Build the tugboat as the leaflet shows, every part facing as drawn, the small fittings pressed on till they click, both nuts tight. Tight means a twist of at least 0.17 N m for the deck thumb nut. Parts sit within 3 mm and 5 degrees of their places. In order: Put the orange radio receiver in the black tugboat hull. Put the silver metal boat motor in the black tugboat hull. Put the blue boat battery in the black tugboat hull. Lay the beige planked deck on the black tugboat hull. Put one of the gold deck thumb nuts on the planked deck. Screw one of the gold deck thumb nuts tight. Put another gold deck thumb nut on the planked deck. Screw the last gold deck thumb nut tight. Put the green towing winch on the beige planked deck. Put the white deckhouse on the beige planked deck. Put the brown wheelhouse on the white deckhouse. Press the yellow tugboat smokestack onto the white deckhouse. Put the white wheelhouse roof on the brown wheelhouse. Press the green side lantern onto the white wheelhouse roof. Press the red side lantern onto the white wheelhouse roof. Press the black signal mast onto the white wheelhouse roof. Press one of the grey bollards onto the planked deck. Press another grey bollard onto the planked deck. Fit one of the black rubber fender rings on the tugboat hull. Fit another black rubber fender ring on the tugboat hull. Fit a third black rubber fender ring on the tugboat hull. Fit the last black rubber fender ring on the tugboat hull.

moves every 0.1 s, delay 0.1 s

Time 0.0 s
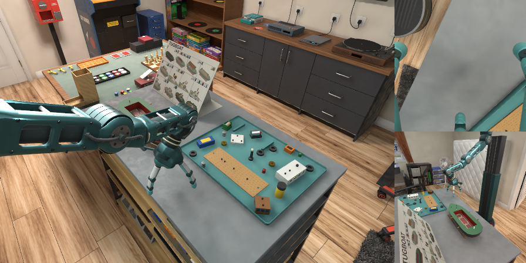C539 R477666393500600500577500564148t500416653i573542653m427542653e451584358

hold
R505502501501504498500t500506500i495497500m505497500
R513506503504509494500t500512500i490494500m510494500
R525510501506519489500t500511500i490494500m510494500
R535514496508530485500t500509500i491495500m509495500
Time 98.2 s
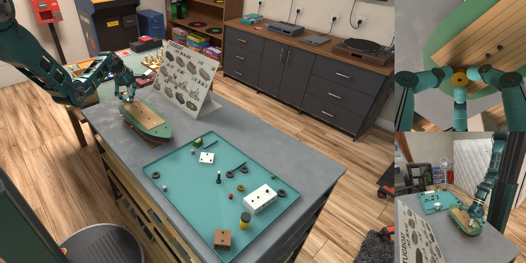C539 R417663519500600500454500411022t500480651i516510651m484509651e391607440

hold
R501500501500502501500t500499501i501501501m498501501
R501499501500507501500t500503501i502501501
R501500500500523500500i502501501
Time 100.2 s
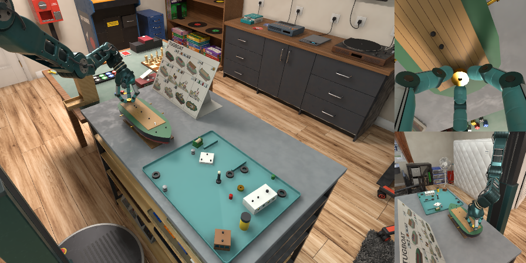C539 R417662519500600500402500517023t500480652i518510652m483510651e389597456

R500500499501450500500
R500500500501450500500t500501499
R500500499501450500500
R501500499500450500500
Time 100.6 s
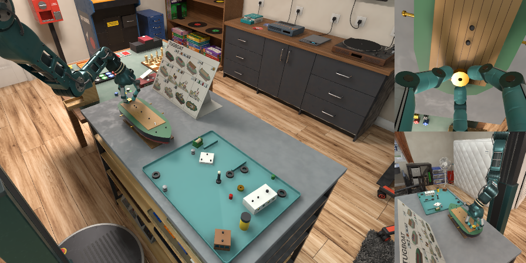C539 R416662519499600500410499456024t500480652i518510652m483510651e389604447

R501500499500452500500t500498501i501501501m500500501
R501500500501468500500m502499501
R501501500501489500500
R500501500500515500500m504498500
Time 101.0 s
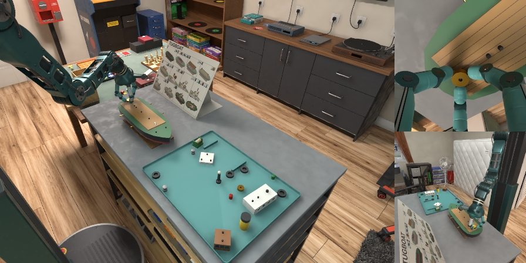C539 R417662519500600500453500412025t500479652i519511652m483510652e391607440

R500501499499536500500t500504499i495497498m504497498
R500500500500548500500t500509497i489493495m510494495
R500500501500550500500t500513494i484490491m515491490
R500499501500550500500
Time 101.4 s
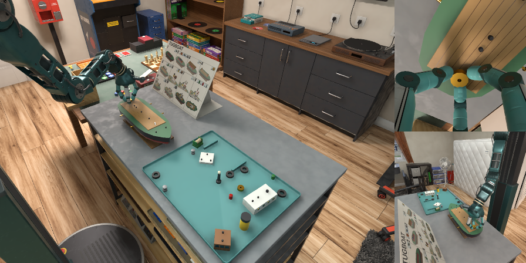C539 R417663519499600500422499437020t500480652i516509651m485509652e389606443

R501499501500551499500i487493493m514492492
R501499501499551499500
R501498501499550500500
R501499501500549500500
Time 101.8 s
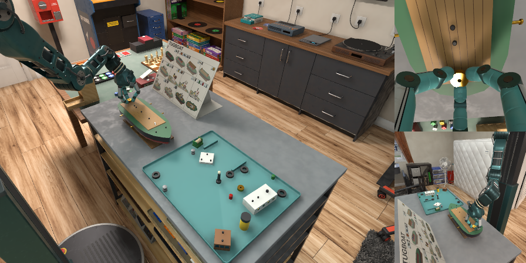C539 R416663519500600500400500505018t500481651i515509651m486508651e389598455

R501499500500548500500t500510495i489494494m512493493
R501498500499533500500t500504498i495497497m505497497
R501498500499513501500t500499500i500500501m499500500
R501499500500488501500t500499500i501500500
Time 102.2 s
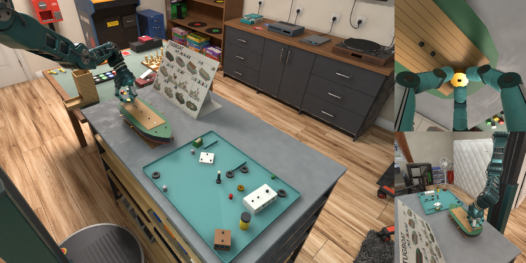C539 R417663519500600500421500562019t500481651i515509651m486508651e392585468

R501499500501467501500t500499500m499500500
R500500499500454500500
R500500499500450500500
R499501499500450500500
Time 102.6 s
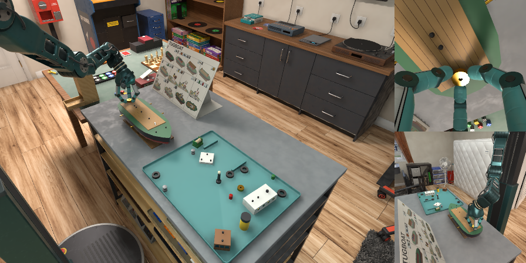C539 R417662519499600500404499529023t500479652i517510652m484509652e390593460

R500501499501450500500t500501500
R500501499501450500500i498499499
R500500500501450500500
R500500500500450500500
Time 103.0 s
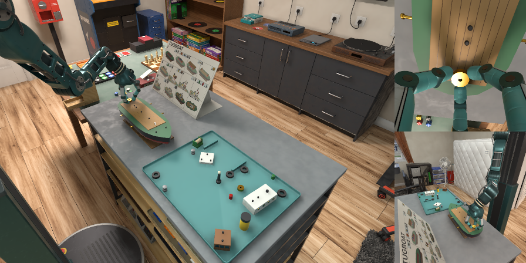C539 R417662519500600500413499451022t500480652i517510651m484509652e389605445

R501500500500450500500i498499499
R501500500501463500500
R501500501502482500500
hold
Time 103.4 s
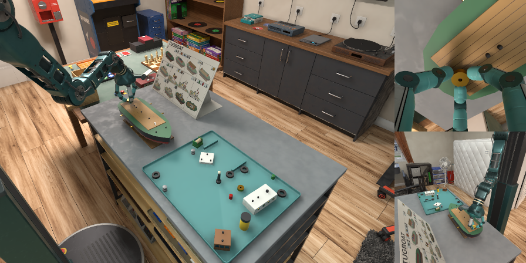C539 R417662519500600499453499412022t500480652i517510651m484509652e391607440

hold
Rt500499501i501500501m499501501
R500500500499502500500t500503501i502501501
R500501500499507500500
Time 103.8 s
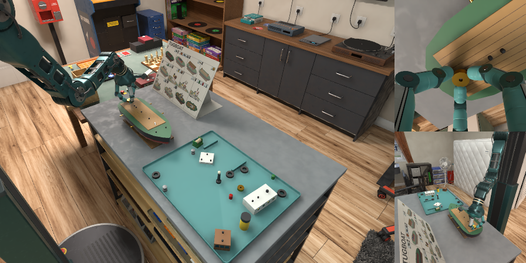C539 R417662519500600501457501410023t500480652i518510651m484509652e391607440

R500501499499523500500
R500501499499539500500t500504498i494496498m507496497
R499500500499548500500t500507496i489494496m511493495
R500500500499551500500t500510494i486492493m515492492
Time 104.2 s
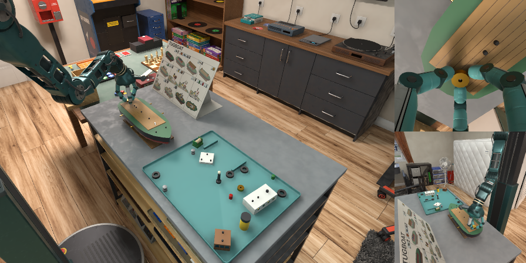C539 R417663519499600499426499433021t500482653i517510652m484509652e389605444

R500499500500551499500t500512494i487492493m514492492
R500499500500551499500i487492493m515491492
R500499500500551499500m514491492
R500499499499550500500
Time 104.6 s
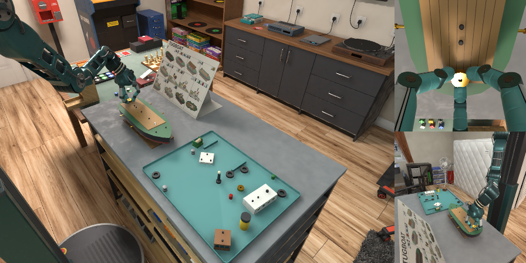C539 R417663519499600500400499491018t500482652i516509651m485509652e389600453

R500499499499545500500i487492493
R500499500499541500500
R500499499500532499500t500507497i493495496m508495496
R500499499500515500500t500501500i499500500m501500500
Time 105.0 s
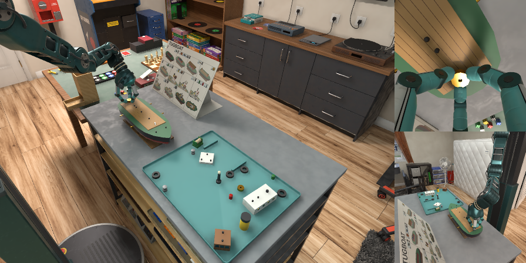C539 R417663519499600499416500554018t500482652i515509651m485509651e391587467

R500499499500494500500t500499500i501500500m499500500
R499499500500473501500t500498500i501501500m499501500
R499500499500459500500
R500500499500452500500
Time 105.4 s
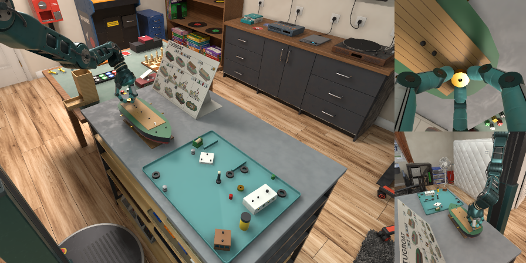C539 R417663519499600499414500552022t500480652i517510652m484509652e391588466

R500500500501450500500
R500500500501449500500
R500500499500449500500
R500500499500450500500
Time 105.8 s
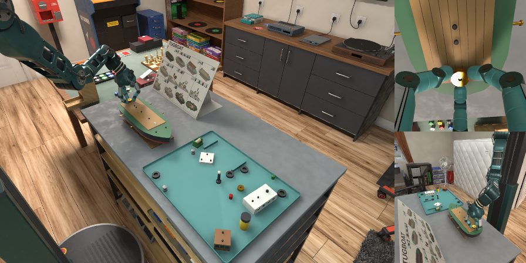C539 R417663519499600499403499475023t500480652i517510651m483510652e388603449

R501500500501450500500
R501501500501450501500
R501500500501456500500t500499500i499499501m502499500
R501500500501475500500t500499500i498499501m503498500
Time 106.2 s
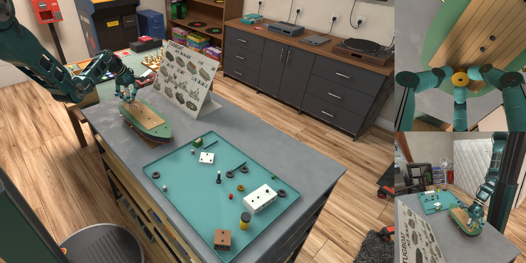C539 R417663519499600499437499423023t500480652i518510651m483510652e390606442

R501500500500499500500t500504499i497498499m504498499
R500501499499525500500t500509497i490494495m510494495
R500501500499543500500t500513494i485491491m515491491
R500500500500550500500
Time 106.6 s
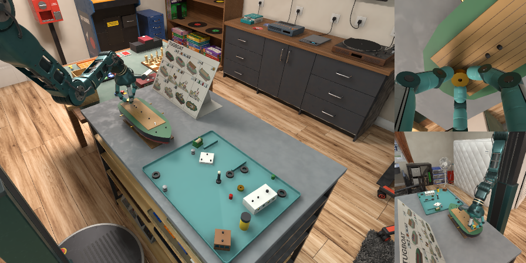C539 R417663519499600499443499418020t500481652i516509652m484509652e390607441

R500500500500551499500i488493493
R500500500500551499500
R500499500499551499500
R500499500499550500500
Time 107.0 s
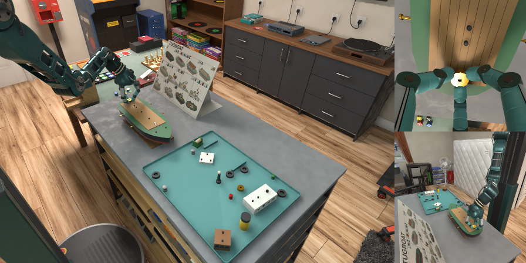C539 R417663519499600500401499486018t500482651i515509651m485508651e388599453

R501499500499549500500
R501499500500545500500
R500499500500541499500m513492493
R500499500499528500500t500505498i494497497m506496497
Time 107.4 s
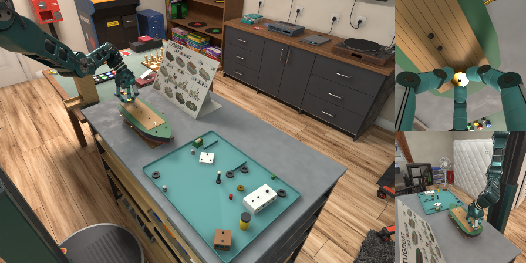C539 R417663519499600500410500545018t500482651i515509651m485508651e390590464

R500499499499511500500t500499500i500500501m500500501
R500499500500489500500i501500500m499500500
R500500500500470500500t500499500i501500500
R500500499500457501500i500500499m500500499
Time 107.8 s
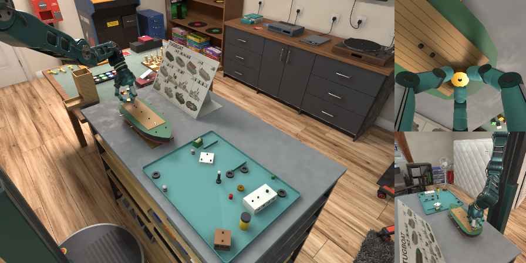C539 R417663519500600499417500555022t500480652i517510652m484509652e391588465

R500500499501451501500
R500500500501450500500
R500501499500450500500
R500501499500449500500
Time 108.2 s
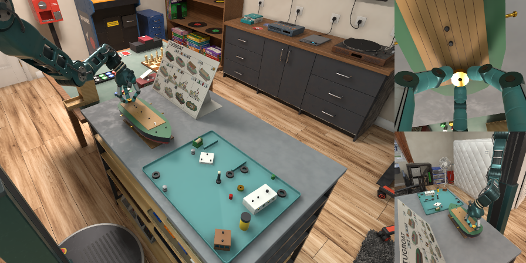C539 R417662519499600499400499499023t500480652i517510651m483510652e389598455

R500500499501449500500
R500500500501449500500
R500500500501450501500t500501499
R501500500501459501500
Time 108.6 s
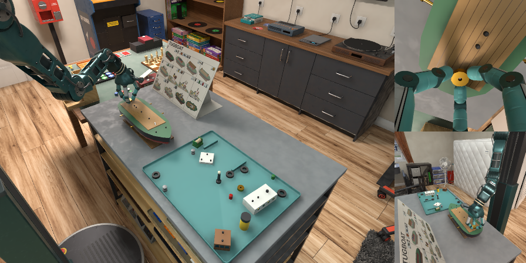C539 R416662519500600499427499432023t500480652i517510651m484509652e389606443

R501500500501478500500
hold
hold
R500500500500502500500t500499502i502501501m498501501
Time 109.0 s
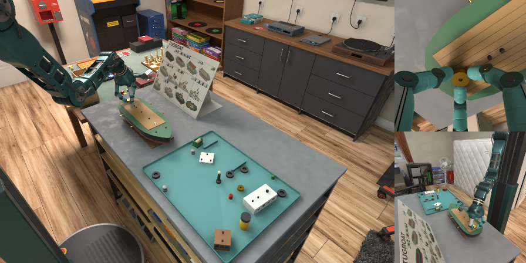C539 R417662519500600500457500410023t500480651i518510651m484509651e391607440

R501501500500506500500t500502502
R500501499500522500500
R500501499499540500500t500505500
R500500500500549500500t500504498i495497498m506497498
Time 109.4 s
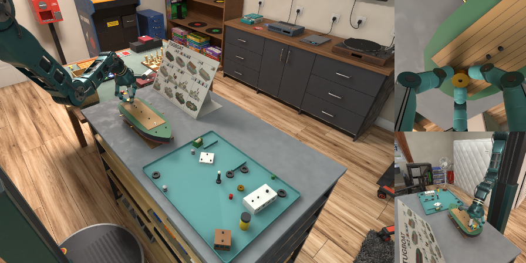C539 R417663519500600500445500417024t500481653i519511652m482510652e390607441

R500500500500551500500t500509495i488493495m512493494
R499500500500551500500t500513493i484491492m517490491
R500499500499550499500m515491492
R500499499499550500500m513492493
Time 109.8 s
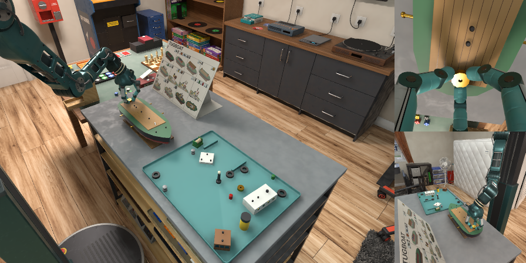C539 R417663519499600500404499473019t500482652i516509651m485509651e389602449

R500499499499550500500
R499498500500547500500
R499498500500543500500
R499498500499531500500t500506498i493496497m507496497
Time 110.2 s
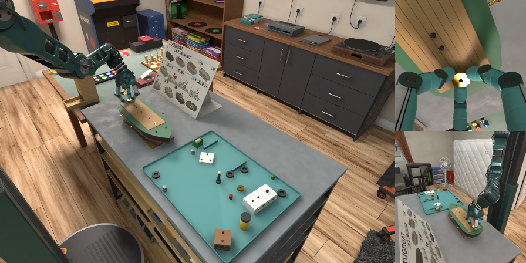C539 R417663519500600500413500549018t500483652i516509651m485509651e391587466

Rt500501500i499500500m500500501
R499499500500491500500t500499500i501500500m499500500
R499499500501471500500t500499499i501501499m499501499
R499500499501458500500t500499499i501501499m499501499
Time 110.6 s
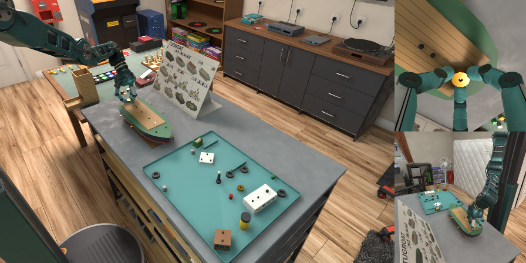C539 R417663519499600499421500561021t500481653i517510652m484509652e392584468

R500500499500452500500
R501500500500450500500
R500500500500449500500i499500500
R500501499501449500500i498499500
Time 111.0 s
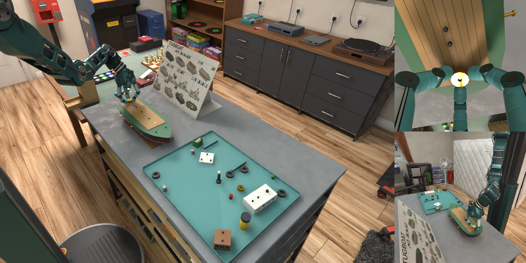C539 R417662519499600499400499491024t500480652i518510651m483510651e388601452

R500501499501450500500
R501500499501450500500
R501500500500450500500
R501500500501458500500t500499500i503502501m502499501
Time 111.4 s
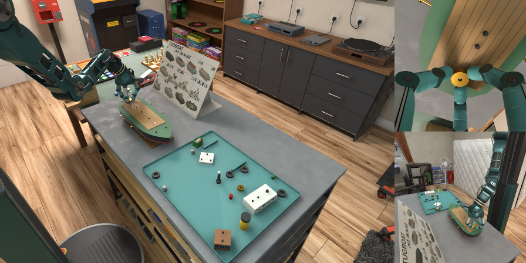C539 R417663519499600499431499427023t500479652i517510651m483510651e390607442

R501500500501478500500
R500500500500502500500
R500501499499527500500t500502500i498499500m502499499
R500501499500543500500t500507498i491495497m508495496
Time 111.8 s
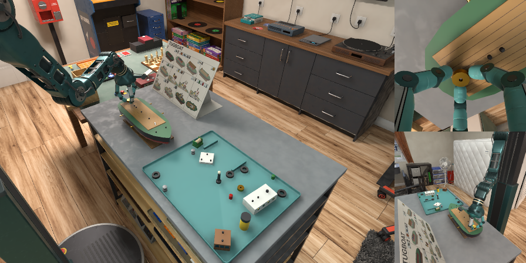C539 R417662519500600500451500413026t500479652i520511652m483510653e391607440

R500500500500550500500t500512495i485492493m514492492
R501500500499551499500t500512494i486492492m514492491
R501499500499551499500i488493493m513492492
R501499500500551499500i489493494
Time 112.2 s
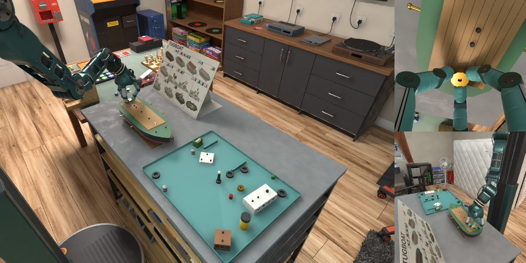C539 R417663519499600499405499470019t500481651i515509650m486508651e388602450

R500499500500551500500
R500499499500549500500
R500499499499545500500
R500499500499541500500t500509496i490494495m511494494
